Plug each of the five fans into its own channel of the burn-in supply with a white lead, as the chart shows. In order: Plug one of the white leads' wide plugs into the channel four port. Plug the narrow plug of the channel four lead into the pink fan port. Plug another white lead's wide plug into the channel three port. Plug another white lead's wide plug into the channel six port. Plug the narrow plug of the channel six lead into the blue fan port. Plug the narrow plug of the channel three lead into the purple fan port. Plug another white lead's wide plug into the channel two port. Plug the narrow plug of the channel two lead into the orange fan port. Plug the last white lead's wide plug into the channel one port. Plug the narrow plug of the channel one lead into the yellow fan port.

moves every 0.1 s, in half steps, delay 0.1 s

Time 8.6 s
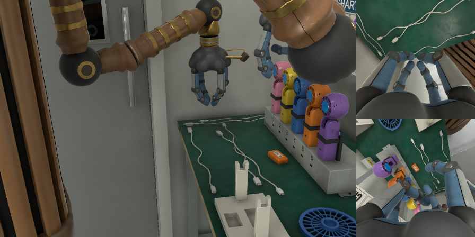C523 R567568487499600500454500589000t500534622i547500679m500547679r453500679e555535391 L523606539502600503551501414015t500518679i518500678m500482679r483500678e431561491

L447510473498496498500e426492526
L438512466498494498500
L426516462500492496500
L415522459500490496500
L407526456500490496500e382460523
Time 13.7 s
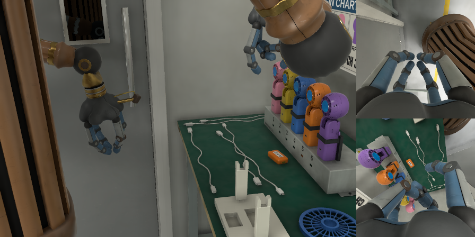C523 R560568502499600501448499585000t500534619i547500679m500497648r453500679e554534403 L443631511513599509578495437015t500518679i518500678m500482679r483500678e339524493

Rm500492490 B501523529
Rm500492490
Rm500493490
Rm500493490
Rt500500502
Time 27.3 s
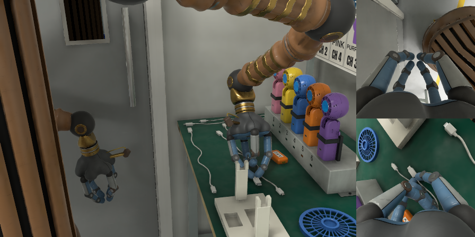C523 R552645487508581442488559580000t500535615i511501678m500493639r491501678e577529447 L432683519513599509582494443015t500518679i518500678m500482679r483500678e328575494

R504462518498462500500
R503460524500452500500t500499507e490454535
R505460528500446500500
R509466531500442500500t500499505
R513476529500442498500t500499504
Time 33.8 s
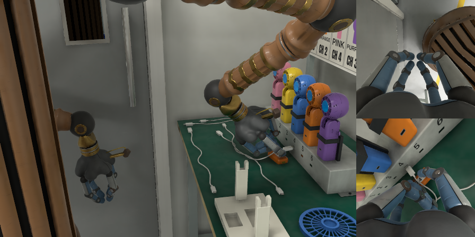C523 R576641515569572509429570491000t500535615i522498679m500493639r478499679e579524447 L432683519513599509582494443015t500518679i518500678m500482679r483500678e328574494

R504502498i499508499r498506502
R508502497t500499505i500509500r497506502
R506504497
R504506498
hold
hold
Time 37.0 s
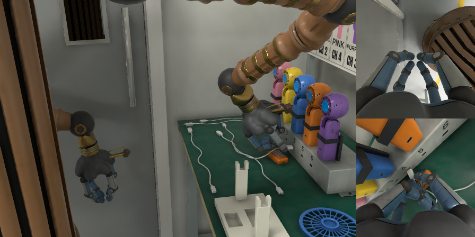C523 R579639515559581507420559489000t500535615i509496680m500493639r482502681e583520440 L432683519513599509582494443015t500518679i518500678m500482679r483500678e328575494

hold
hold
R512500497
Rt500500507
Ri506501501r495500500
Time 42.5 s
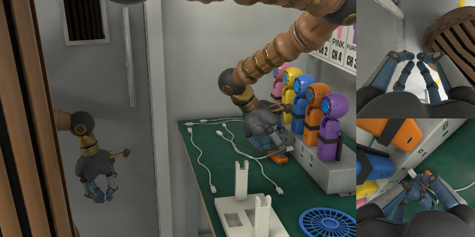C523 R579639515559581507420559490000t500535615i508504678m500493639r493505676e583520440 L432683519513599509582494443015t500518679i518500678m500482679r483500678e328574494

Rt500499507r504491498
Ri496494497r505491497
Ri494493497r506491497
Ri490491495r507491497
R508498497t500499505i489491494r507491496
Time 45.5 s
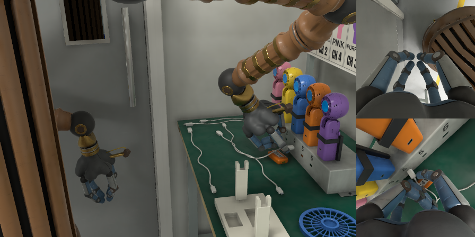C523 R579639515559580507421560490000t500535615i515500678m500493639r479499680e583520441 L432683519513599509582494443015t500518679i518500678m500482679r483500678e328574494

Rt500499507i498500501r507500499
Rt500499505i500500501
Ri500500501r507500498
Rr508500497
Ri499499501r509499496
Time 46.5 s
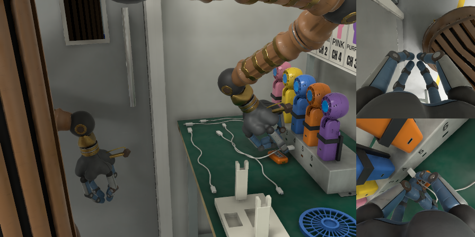C523 R579639515559580507421560490000t500535615i513500680m500493639r491500678e583520441 L432683519513599509582494443015t500518679i518500678m500482679r483500678e328574494

R485476496500500502500
R475462495t500499504i501501499r498501502
R469458493i502502500
R457456495500498502500t500499505
R443448498500494502500t500499506i501500501e499468512
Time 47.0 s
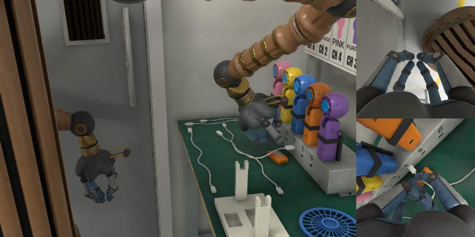C523 R575632514559581507420559490000t500535615i511500678m500493639r488499679e583516440 L432683519513599509582494443015t500518679i518500678m500482679r483500678e328574494

R443454514498480500500t500499507
R450472540498460498500
R460488555500446500500m500494491
R468498558500442500500
R474502557500442500500t500499505e499472506
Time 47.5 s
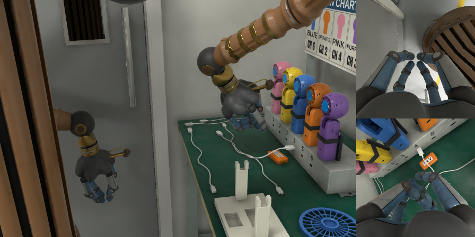C523 R561623522554581523426559468000t500535615i512500679m500493639r487500679e582508445 L432683519513599509582494443015t500518679i518500678m500482679r483500678e328574494

R474502559502440502500t500499504e498470504
R476502559502440502500 Le500504500
R476502559502440502500t500499505
R476502561500440502500t500500506e505490493
R477502565500440502500t500500507m500494490e504498496
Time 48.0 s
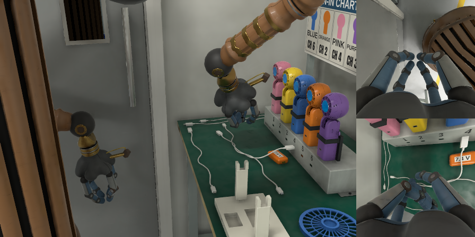C523 R553624540534581548454559433000t500534614i512500679m500493639r487500679e581500447 L432683519513599509582494443015t500518679i518500678m500482679r483500678e328575493

R477514569502440502500
R480528575502440502500
R482540576502446502500
R486546572502454502500t500499505m500494491
R488546560500464502500
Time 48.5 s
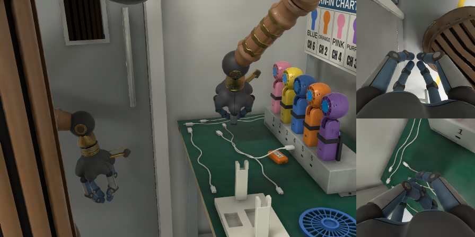C523 R546631561505581558495558419000t500535615i512500679m500493640r487500679e577500455 L432683519513599509582494443015t500518679i518500678m500482679r483500678e328574493

R493538545500474502500
R497526526502484500500
R499510508502492500500t500499506
Rt500499507
Rm500494491
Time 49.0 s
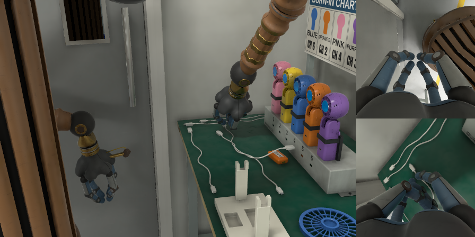C523 R543640572491581558513558420000t500535615i512500679m500493639r487500679e568503466 L432683519513599509582494443015t500518679i518500678m500482679r483500678e328574493

hold
R498506502
R497516508t500499505
R495522511t500499504
R497520510
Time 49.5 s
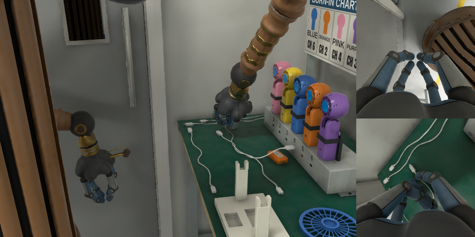C523 R543641573491581558513559420000t500535615i512500679m500493640r487500679e568505467 L432683519513599509582494443015t500518679i518500678m500482679r483500678e328574493

R497518508t500499505
R499512508t500499506m500494490
R497508508t500500507
R497504510i501501500r500501500
R497502508
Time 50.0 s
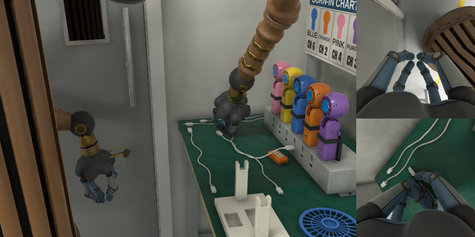C523 R542646577491581558513559420000t500535615i511499679m500493639r488499679e564509470 L432683519513599509582494443015t500518679i518500678m500482679r483500678e328574493

Ri504502501r498502501
Rt500499505i506503502m500494491r497503502
Ri507503503r495503502
Ri507502504r494504503
hold
R500504496
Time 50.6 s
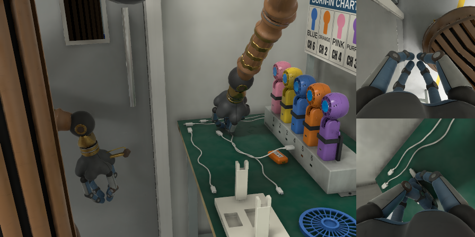C523 R542646578491581558513559420000t500535615i512500678m500493639r489500678e563509472 L432683519513599509582494443015t500518679i518500678m500482679r483500678e328574493

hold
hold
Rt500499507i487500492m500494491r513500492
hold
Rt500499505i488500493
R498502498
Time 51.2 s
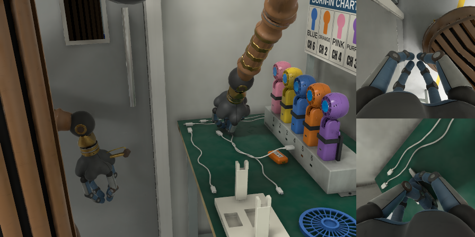C523 R542646578491581558513559420000t500535615i509499677m500493640r492500676e563509471 L432683519513599509582494443015t500518679i518500678m500482679r483500678e328574493

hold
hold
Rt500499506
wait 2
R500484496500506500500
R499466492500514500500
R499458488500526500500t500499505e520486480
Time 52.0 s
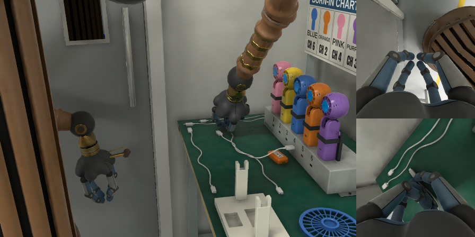C523 R542644578493581558510559420000t500535615i509500677m500493640r492500676e564508471 L432683519513599509582494443015t500518679i518500678m500482679r483500678e328574493

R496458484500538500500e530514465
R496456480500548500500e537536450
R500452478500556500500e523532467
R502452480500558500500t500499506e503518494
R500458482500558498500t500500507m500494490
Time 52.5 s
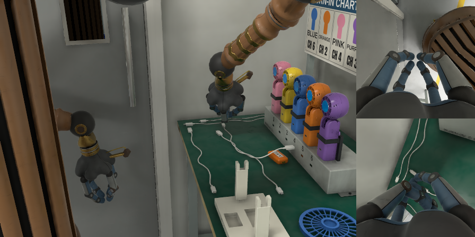C523 R543632573517581556476558422000t500535614i508500676m500493639r493500676e571511462 L432682519513599509582494443015t500518679i518500678m500482679r483500678e328575493

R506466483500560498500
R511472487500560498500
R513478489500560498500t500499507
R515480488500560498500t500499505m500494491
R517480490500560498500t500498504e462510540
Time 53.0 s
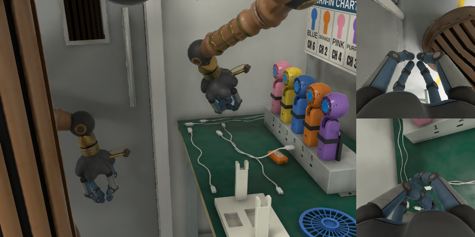C523 R546624568544581538438558447000t500535615i508500676m500493640r493500676e568515466 L432683519513599509582494443015t500518679i518500678m500482679r483500678e328575493

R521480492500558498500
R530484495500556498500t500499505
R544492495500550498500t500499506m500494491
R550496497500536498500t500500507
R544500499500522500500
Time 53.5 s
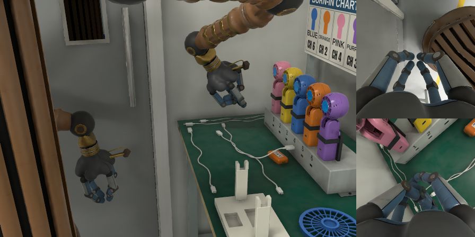C523 R556620566557581512420558484000t500535614i508500676m500493639r493500676e560519474 L432683519513599509582494443015t500518679i518500678m500482679r483500678e328575493

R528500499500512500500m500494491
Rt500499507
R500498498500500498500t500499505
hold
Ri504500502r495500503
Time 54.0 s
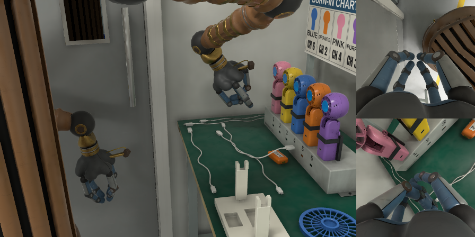C523 R561621566558581507420558490000t500535615i508500676m500493640r493500676e558520474 L432683519513599509582494443015t500518679i518500678m500482679r483500678e328575493

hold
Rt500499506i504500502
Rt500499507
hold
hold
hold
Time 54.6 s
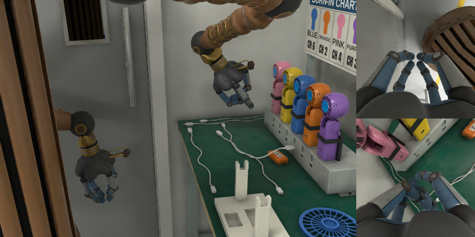C523 R561621566558581507420559489000t500535615i512500678m500493639r489500678e558520474 L432683519513599509582494443015t500518679i518500678m500482679r483500678e328575493

Rt500499505
Rt500499504
hold
Rt500499505
Rt500499506
Rt500500507m500494490
R498498496500496500500
R491500495500484500500
R485502494500470500500e522486480
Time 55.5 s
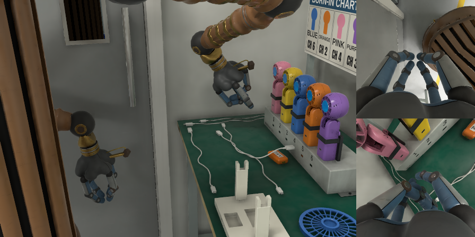C523 R561621566558581508420559488000t500535615i512500678m500493639r489500678e559520474 L432683519513599509582494443015t500518679i518500678m500482679r483500678e328575493

R479504490500456500500t500499505m500494491e529480475
R475506491502448500500e537478466
R473508489502444502500e538480462
R473508489500442502500
R473508491500442502500t500499506
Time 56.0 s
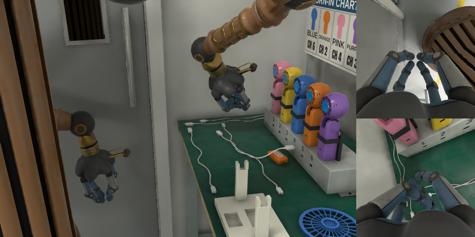C523 R554623566548581533434559453000t500535615i512500678m500493639r488500679e567515466 L432682519513599509582494443015t500518679i518500678m500482679r483500678e328574493

R475508493500442502500t500499507
R475514497500442500500
R478522500500442502500e521486472
R483532510500442502500m500494491e511490487
R486540518502442502500t500499505e502494498
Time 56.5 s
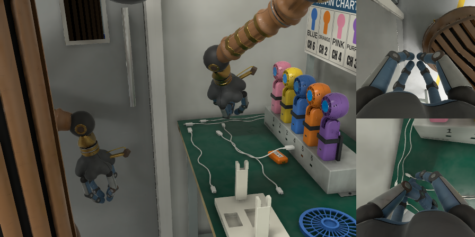C523 R547628566524581553468558425000t500535615i512500678m500493640r488500679e575510457 L432683519513599509582494443015t500518679i518500678m500482679r483500678e328574493

R484542522502444502500t500499504e493496511
R488538519500450502500e484494524
R492532515500460502500t500499505
R493520513502470502500t500499506
R496512504500484502500t500499507
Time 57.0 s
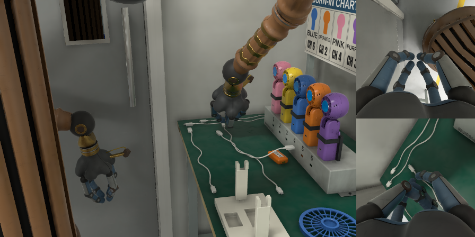C523 R542639572498581558504558419000t500535615i512500678m500493639r488500679e572509461 L432683519513599509582494443015t500518679i518500678m500482679r483500678e328574493

R500502500500494500500
hold
hold
R496510504500502500500t500499505
R495522511500504500500t500499504
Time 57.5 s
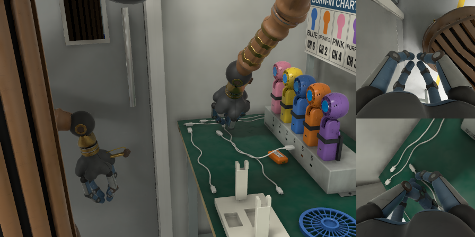C523 R542640573495581558508558419000t500535615i512500678m500493640r488500679e571508463 L432683519513599509582494443015t500518679i518500678m500482679r483500678e328574493

R495524513
R497518512500502500500t500499505
R499514508t500499506m500494490
R499510506
R499504508t500500507m500494490
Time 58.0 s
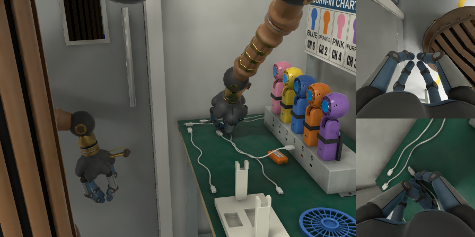C523 R541646576496581558506558419000t500535614i512500678m500493639r489500678e567513467 L432683519513599509582494443015t500518679i518500678m500482679r483500678e328574493

R499502510i500501501r498500501
Rr496501503
Rt500499505i500502502m500494491r494501504
Ri502503502r493502504
R498502498i504503503r491503505
Ri507504503r490503505
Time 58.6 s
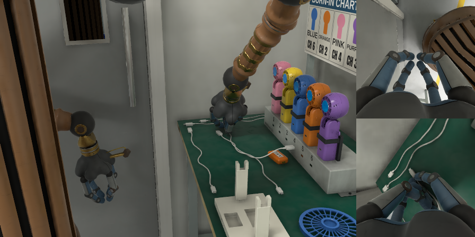C523 R541646578496581558506558419000t500535615i510500678m500493639r489499679e566513468 L432683519513599509582494443015t500518679i518500678m500482679r483500678e328574493

R496504498
R496506498
hold
Rt500499508i503499501m500494491r500501499
Ri504498501r498502500
Rt500499505i505498501r496502500
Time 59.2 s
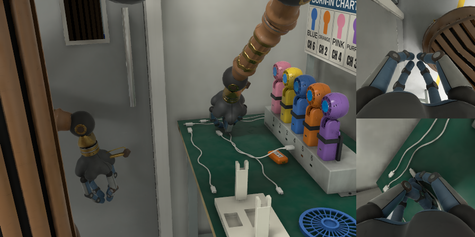C523 R541645578496581558506558419000t500535615i511501679m500493640r488499680e566513468 L432683519513599509582494443015t500518679i518500678m500482679r483500678e328574493

Ri506499501r496504500
Ri492501494r508503494
Ri487502492r513503492
Rt500499506r513504492
Rt500499507r512504492
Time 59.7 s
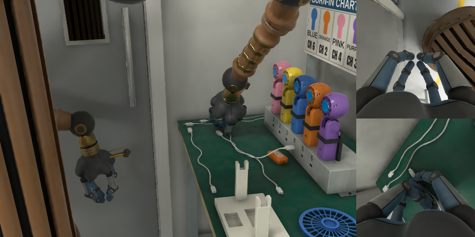C523 R541646578496581558506558419000t500535615i509499676m500493639r491500675e565514469 L432683519513599509582494443015t500518679i518500678m500482679r483500678e328574493

hold
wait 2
Rt500499505
Rt500499504
hold
hold
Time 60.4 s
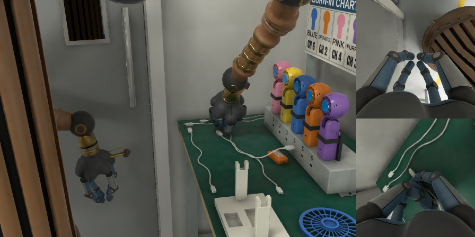C523 R541646578496581558506558419000t500535615i509499676m500493640r492501675e565514469 L432683519513599509582494443015t500518679i518500678m500482679r483500678e328574493

hold
R502490498
R502480498
R500472498
R498474496
R498484496
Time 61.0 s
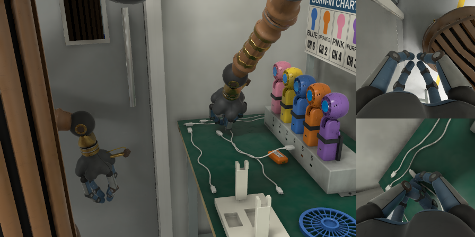C523 R541642578496581558506558419000t500534614i510501676m500493640r492503675e566510469 L432683519513599509582494443015t500518679i518500678m500482679r483500678e328574493

hold
hold
R501486492500514500500
R501472486500530500500
R498464480502540500500
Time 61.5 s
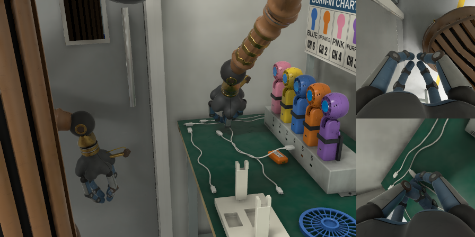C523 R541639577500581558500558419000t500535614i510501676m500493639r492503675e567509467 L432683519513599509582494443015t500518679i518500678m500482679r483500678e328574493

R496460480502548500500
R498458480500552500500
R502458480500554498500
R506464483500554498500
R508472485500554500500
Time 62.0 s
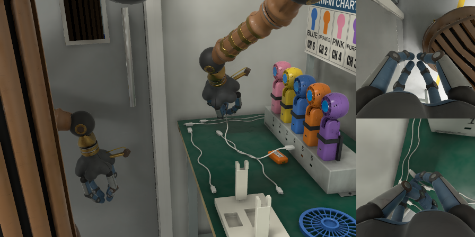C523 R542628572526581552463558428000t500534614i510501677m500493640r493503674e570512463 L432683519513599509582494443015t500518679i518500678m500482679r483500678e328574493

R512478485500554500500
R515482486500554498500
R515482488498556498500
R517482490498556498500
R517484490500554498500e464512536
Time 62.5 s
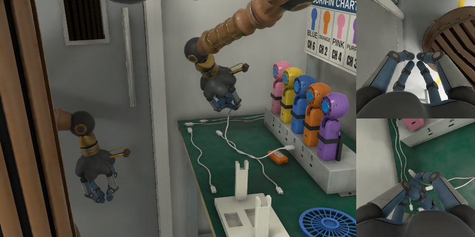C523 R547623568548581532432558455000t500535614i510501677m500492639r493503674e565516468 L432683519513599509582494443015t500518679i518500678m500482679r483500678e328574493

R521486490500554498500
R534486494500550498500
R548492497498544498500
R550498499498534500500
R542500500500522500500
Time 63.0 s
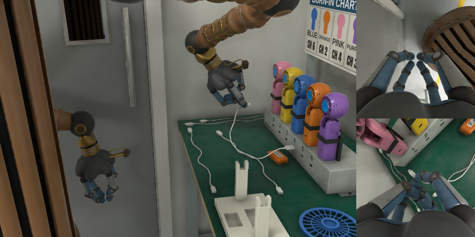C523 R557620566558581507419558490000t500535614i511500677m500493640r493504674e558519475 L432683519513599509582494443015t500518679i518500678m500482679r483500678e328574493

R524498499502510498500
hold
hold
hold
R500498498
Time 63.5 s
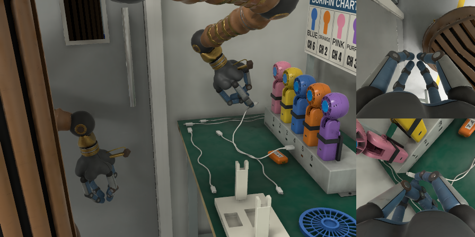C523 R561620566559581503419559496000t500535614i511499677m500492639r495505673e557521476 L432683519513599509582494443015t500518679i518500678m500482679r483500678e328574493

R512498499500502504500
R532498501501502508500
R542498502501502510500e515496486
R540500500501504512500e513496489
R532498499501502508500
